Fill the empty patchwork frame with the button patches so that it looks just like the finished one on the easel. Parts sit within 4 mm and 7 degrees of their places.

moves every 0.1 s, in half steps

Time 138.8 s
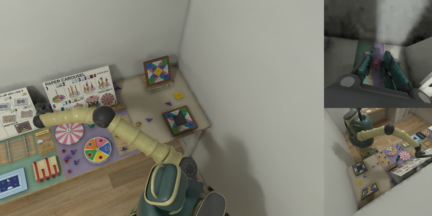C559 R347902482485565575598500520025e457803417

R497506512
R499506507
R499506503
hold
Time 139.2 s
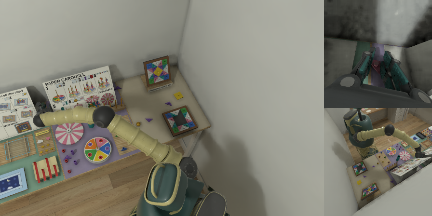C559 R346903484485565575598500520025e457805418

R500500500
R500498500500500500475
hold
hold
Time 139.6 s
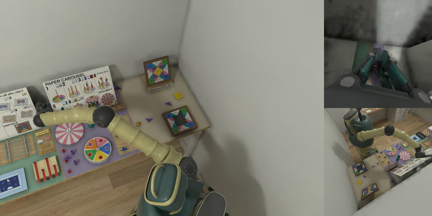C559 R346903484485565575598500520011e457805418

hold
hold
hold
R502490490
R504482480
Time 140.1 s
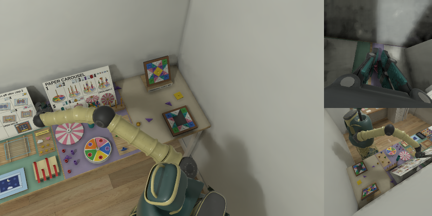C559 R346902483485565575598500520010e457804418

R504476471
R505476469
R506480466500498500500e504472476
R508484465
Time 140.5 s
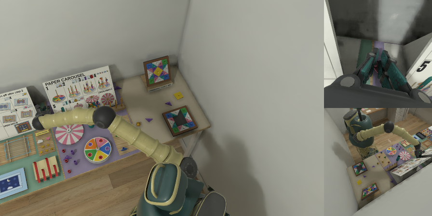C559 R348898476484564575598500521010e458799414

R508480465500498500500
R509480463
R512480459500498500500
R515480453500496500500
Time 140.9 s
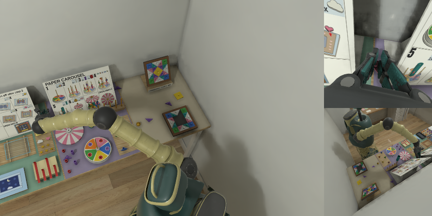C559 R350893467482564575597500523010e460792409

R520474448
R523468445499498498500
R525460441
R531454439e526444461
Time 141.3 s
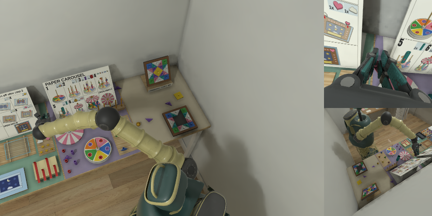C559 R355886455481564574597500525010e464782403

R543446442500502500500e534438460
R555440447500506500500e544436466
R572444461497510499500e552436475
R588448476496514497500
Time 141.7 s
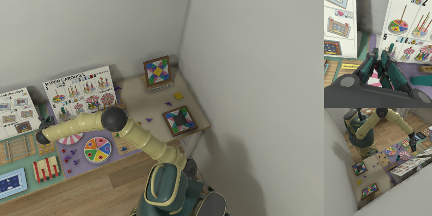C559 R369874445484564575598500521010e474768395

R599456488497516499500
R603464498497518499500
R606470505496518497500e559448494
R608474508496520497500
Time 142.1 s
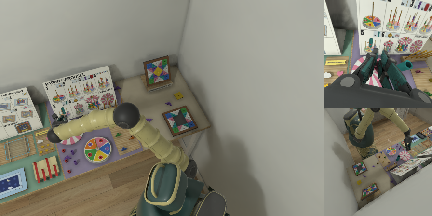C559 R391866444493566575600500509010e488755393

R613478508499520498500
R616484511499522498500
R618488515499524498500e558464497
R617492517499526498500e553468495
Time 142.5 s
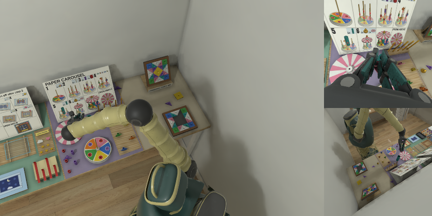C559 R416863447505566575600500494010e501746392

R616496516499526498500e549472496
R614500517499526498500e548474499
R612502517499528498500e545480501
R611504518500528500500e540482501
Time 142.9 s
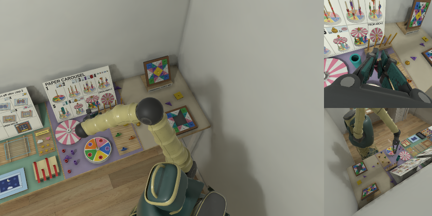C559 R441863450519566572597500475010e512740391

R609508519500528500500e537484502
R608508522499528498500e534486506
R610510523499528498500
R611508525501528497500
